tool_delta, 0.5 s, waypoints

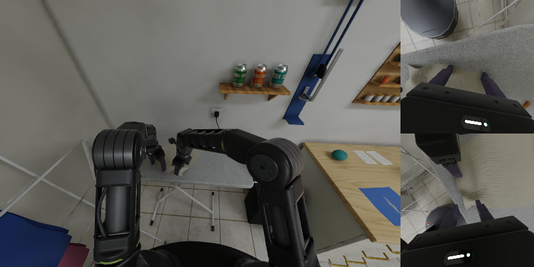R -114 621 433, -23 97 10, 41 0 91, 48. L -251 667 491, 0 100 0, -86 0 51, 81. Camera 1560, 0 65 76, 100 0 0

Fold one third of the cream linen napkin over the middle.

R500500500 L500489503500500500480
